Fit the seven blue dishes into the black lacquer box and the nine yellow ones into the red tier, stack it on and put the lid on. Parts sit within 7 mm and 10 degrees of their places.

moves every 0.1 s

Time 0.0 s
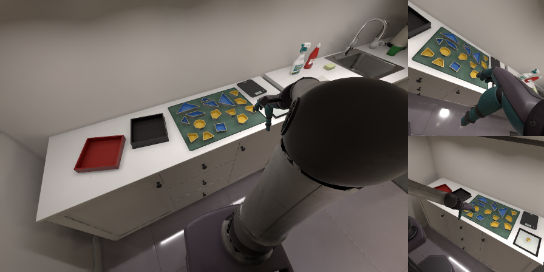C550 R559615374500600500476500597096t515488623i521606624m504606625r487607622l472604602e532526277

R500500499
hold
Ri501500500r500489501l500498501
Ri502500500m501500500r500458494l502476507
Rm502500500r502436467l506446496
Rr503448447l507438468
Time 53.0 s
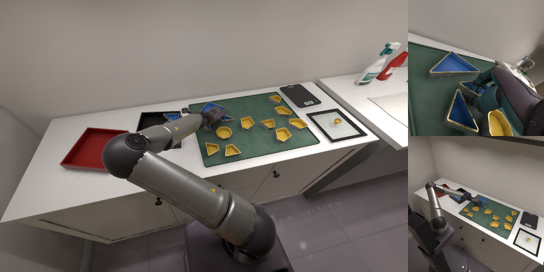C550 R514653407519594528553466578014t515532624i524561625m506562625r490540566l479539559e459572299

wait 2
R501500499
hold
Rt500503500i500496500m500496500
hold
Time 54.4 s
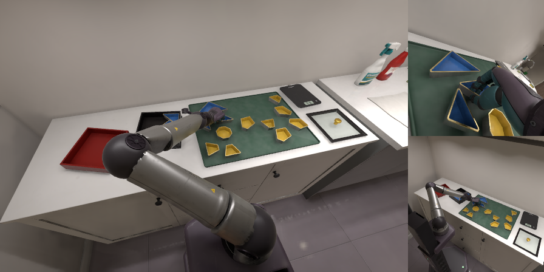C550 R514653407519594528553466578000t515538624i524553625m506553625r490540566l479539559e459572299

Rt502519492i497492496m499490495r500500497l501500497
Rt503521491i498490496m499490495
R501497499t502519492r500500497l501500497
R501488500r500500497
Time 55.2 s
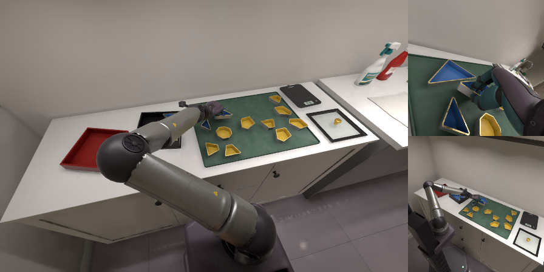C550 R511641406519594529553465578000t515540623i524552625m506552625r490540559l479539553e460567294

R438467498501503499500e478520465
R422483498501503499500e473534468
R415494498501503499500r500501498l500501499e474540474
R413501498502503499500e477542481
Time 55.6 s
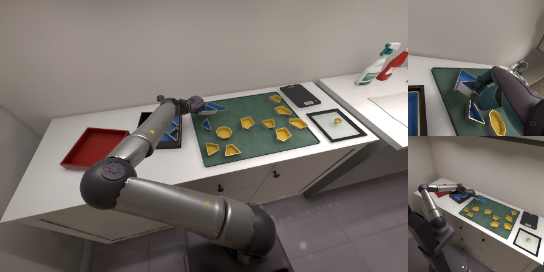C550 R487636406521593529555464575000t515540623i524552625m506552625r490541557l478541552e454575284

R411503498502504499500
R411504497502504499500r499501499l500501499
R411504496501503499500
R413503497501503499500
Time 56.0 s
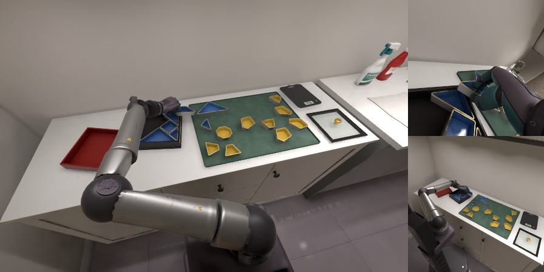C550 R459637406524592530558462572000t515540623i524552625m506552625r490542556l478542551e448587281

R416502499501503499500
R423501499501503499500
R431500498
R445499496501502500500
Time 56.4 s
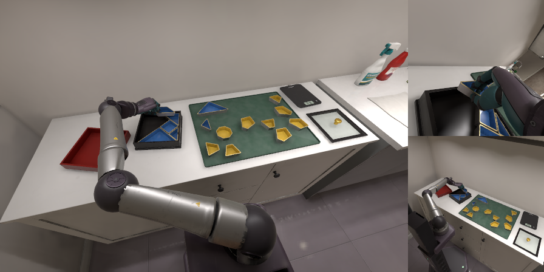C550 R434637405526592530559460570000t515540623i524552625m506552625r489542556l478542551e447596288

R459498496
R475499497500501500500
hold
hold
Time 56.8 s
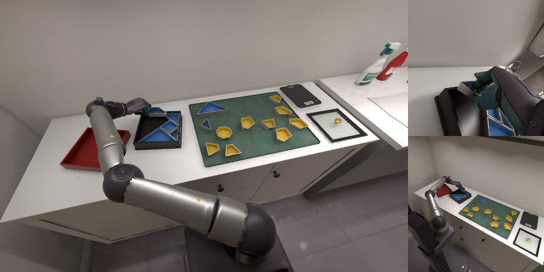C550 R426637404527592530560460569000t515540623i524552625m506552625r489542556l478542551e448599295

hold
hold
hold
R504509501
R505519502500499500500
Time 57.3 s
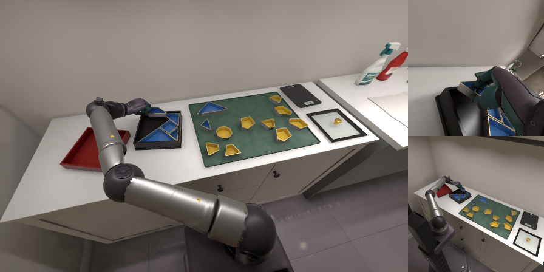C550 R426639405526592530560460569000t515540623i524552625m506552625r489542556l478542551e448599295

R505526502
R503526501
R502523500
R502519501
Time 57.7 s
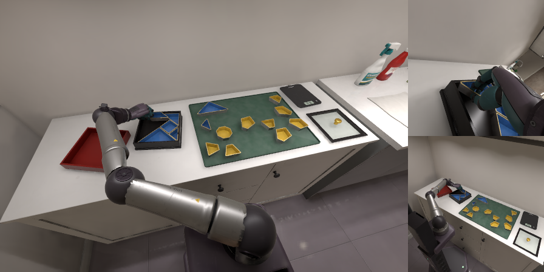C550 R426647405526592530559460570000t515540623i524552625m506552625r489542556l478542551e448603295

hold
R502505500
hold
hold
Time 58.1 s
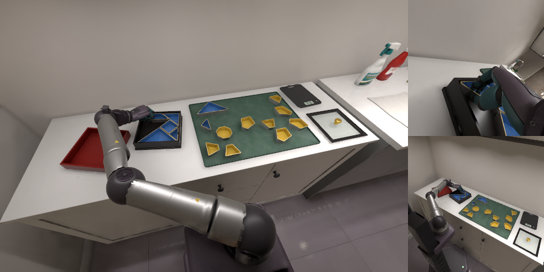C550 R426649406526592530559460570000t515540623i524552625m506552625r489542556l478542551e447604295

hold
R500499498
R499499496
hold
hold
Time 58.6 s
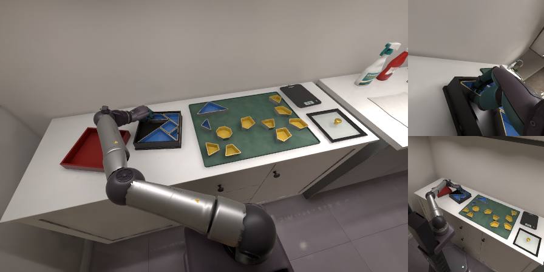C550 R426649405526592530559460570000t515540623i524552625m506552625r489542556l478542551e447604295

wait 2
Rt501509497i498495498m500495497
Rt500499500i500499500m500499500
Rt500498500i500502500m500502500
Rt500496500i501504500m500504500
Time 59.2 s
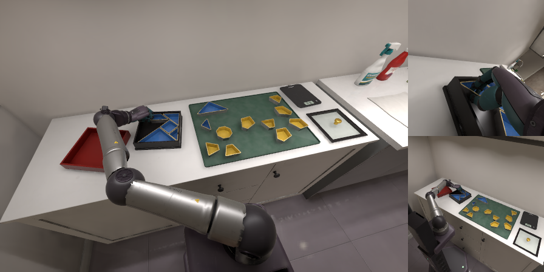C550 R426649405526592530559460570001t515537624i524553625m506553626r489542556l478542551e447604294

Rt500495500i501508500m500509500r500499502l500499501
Rt500494500i500507500r501497503l501497503
Rt500497501m500505500r500499506l500499504
Rm500501500r500499504l501499503
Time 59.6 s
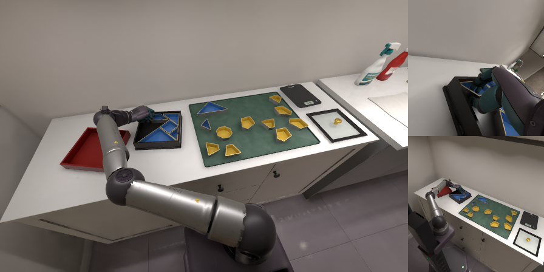C550 R426649405526592530559460570014t515532624i524561625m507562626r490540559l478540553e447604294

R502493499500499500500r500500503l501500506
R502482500500497500500r500500502
R507471500498492501500r500500502e499479485
R515464500496484503500r500500502e500463470
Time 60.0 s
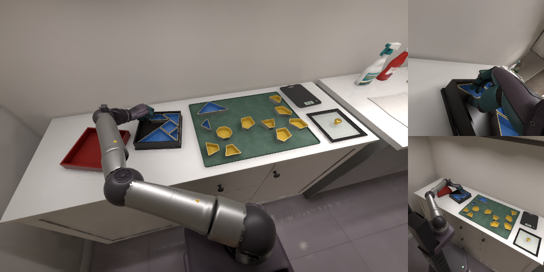C550 R426646405525592530557460572014t515532624i524561625m506561625r490540563l479539559e447602293

R528466499494475504500r500500502
R543473499492468505500r500500502
R555484497490464505500r500500502
R561492496489462504500
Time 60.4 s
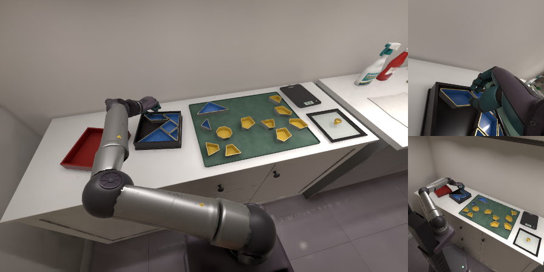C550 R437636406512595528534470589014t515532624i524561625m507561625r490540565l479539559e451581282

R561499494489462503500
R558502493490463502500
R554502493491465501500
R547499494493468500500e598435545
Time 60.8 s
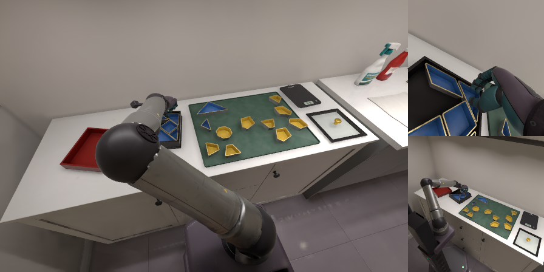C550 R455638404500599517497483599014t515532624i524561625m507561625r490540566l479540559e473551291

R542496495494471500500e594453541
R539495496494473499500e587468536
R540496498494474498500e582479533
R541496499493474498500e574488529
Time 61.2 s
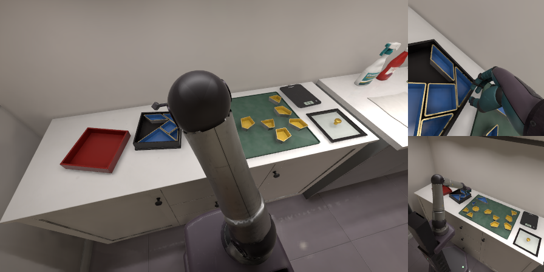C550 R467638403498600509467491594014t515532624i524561625m507561625r490540566l479540559e501538304

R543498499493472497500e563495525
R547499499492469497500e557500523
R551501498492466496500
R550505498492466495500
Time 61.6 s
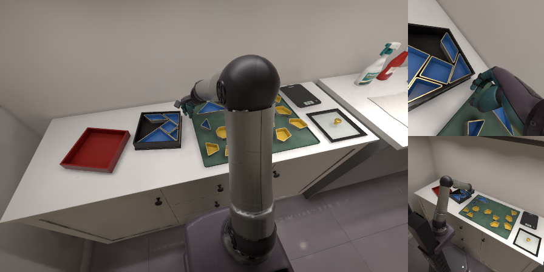C550 R482638402501600501439500579014t515532624i524561625m507561625r490540566l479540559e520537311

R546508497493468495500
R539510498495473495500
R532509499496479496500
R521506499497487497500
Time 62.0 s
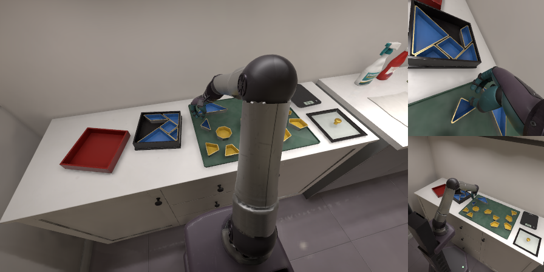C550 R495641402507600496417508556014t515532624i524561625m507561625r490540566l479540559e529540317

hold
R505501499
R502500499500499500500
hold
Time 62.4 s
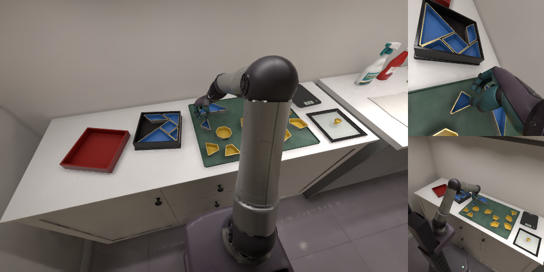C550 R498641402509599495415511551014t515532624i524561625m507561625r490540566l479540559e530541319

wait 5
R500500499
hold
hold
R500508499
R500516498
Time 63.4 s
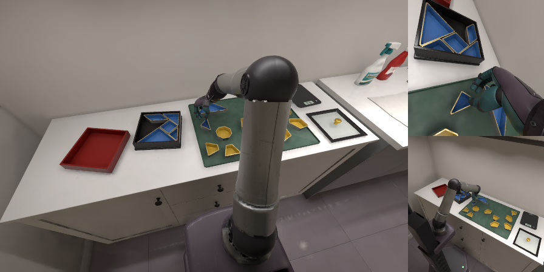C550 R497642402509599495414510551014t515532624i524561625m507561625r490540566l479540559e530541319

R500523498499500499500
R500524499
R500523500
R500520500
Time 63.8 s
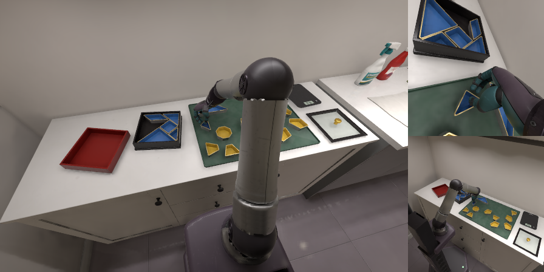C550 R497649401510599494414512551014t515532624i524561625m507561625r490540566l479540559e530543323

R501514500
hold
hold
hold
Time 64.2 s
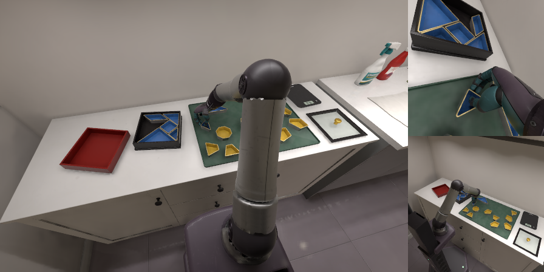C550 R497653402510599494415512551014t515532624i524561625m507561625r490540566l479540559e531545325

hold
Rt500505500i500496501m500495500
hold
Rt500505500i499495500m500494500
Rt500505500i499493500m500494500
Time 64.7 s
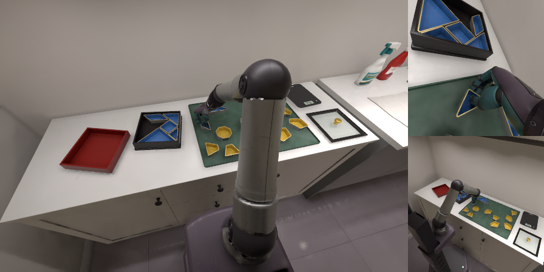C550 R497653402510599494415512551005t515537624i524557626m507557626r490540566l479540559e531545325

Rt500505500i500493500m500494500
Rt500505500
R500493500t500505498i499497498m499497498
R500483500t501514494i498494496m499494496r500501498l500500498
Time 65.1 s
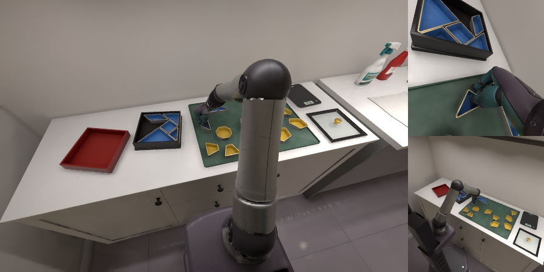C550 R497653402510599494415512551000t515538625i524553626m507553626r490540566l479540559e531545325

R499472501501497500500t503522490i497490495m499490494r500500497
R499463499501492500500t503523489m499490494l501500497
R491461498500485500500t503522491i497489496r500500497
R478463497500477500500m499489494r500500497l501500498
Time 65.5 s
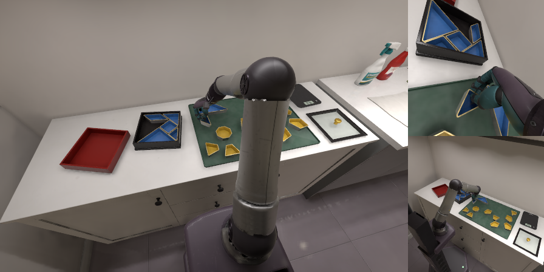C550 R496643402510599495411511545000t515540624i524553626m506553625r490540563l479540557e531542321

R462470496499470500500l500500498
R449481495499464500500r500500497l500500498
R441491493499461500500e481519524
R436497493500460500500m498490495r500501497l500501498e476524528
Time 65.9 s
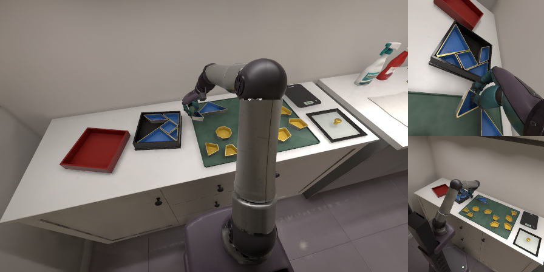C550 R482636401512599499401512510000t515540624i523553626m507552625r490540560l479540554e528545325

R434500493500460501500e471529530
R431500493500460501500
R432501493500460500500r500501498l500501498
R435501492500461500500
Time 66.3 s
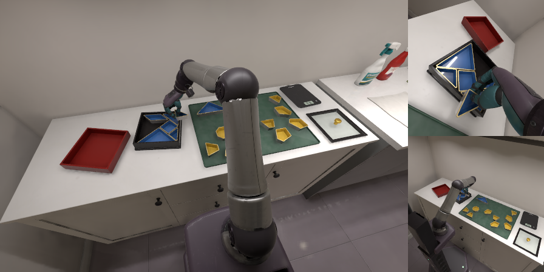C550 R461636399511599503406511467000t515540624i523553626m506553625r490541558l479541552e518555334

R442501492500464500500
R449501492500467500500r499501499
R457501492500472500500
R466500493500477500500
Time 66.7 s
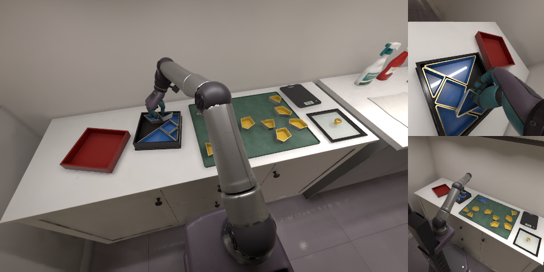C550 R443637397509599507426512434000t515540624i523553626m506553625r490542556l478541551e505569341

R477500495500484500500
R487499497
R495499498
hold
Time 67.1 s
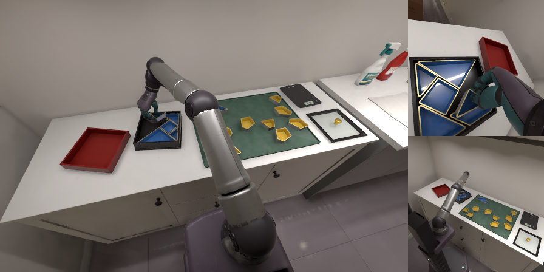C550 R437637396508599508435512425000t515540624i523553626m506553625r490542556l478542551e498576342

hold
hold
R502507497499500501500
R503514495498499502500
R504520496
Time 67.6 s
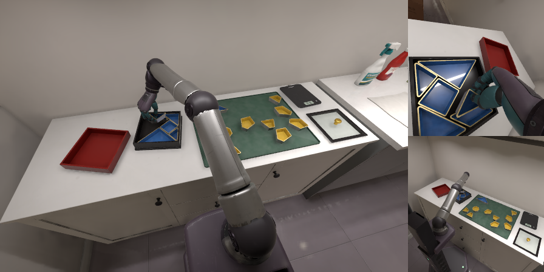C550 R437639395507599508436510424000t515540624i523553626m506553625r490542556l478542551e499576343

R504522497
R504522498
R503520499
R502517499
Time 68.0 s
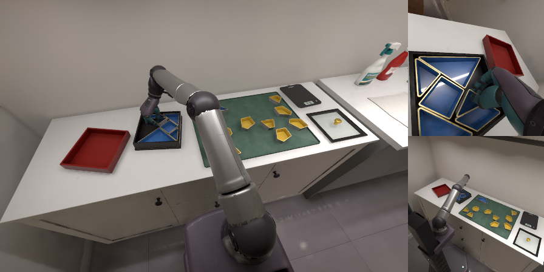C550 R438646394506600507436509424000t515540624i523553626m506553625r490542556l478542551e500577344

R502514500
R502510499
hold
R501501499
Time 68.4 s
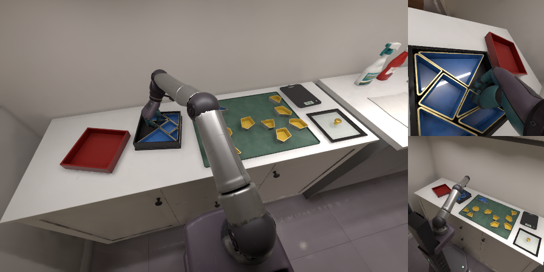C550 R438650395506600507436509424000t515540624i523553626m506553625r490542556l478542551e500578344

hold
hold
hold
Rt501511496i499494498m500495497
Rt499500500i500499500m500499500
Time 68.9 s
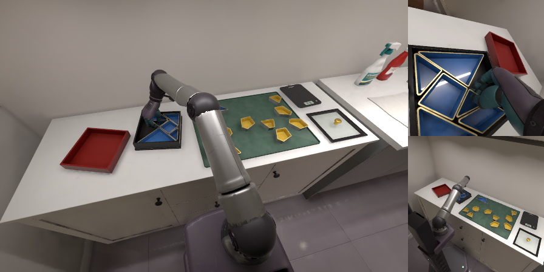C550 R438650395506600507436509424000t515540624i523553626m506553625r490542556l478542551e500579344

Rt500498500i500502500m500502500
Rt500496500i500504500m500504500
Rt500493500i500512501m500508500r500499502l500499501
Rt500493500i500508500m500507500r500499506l501497503
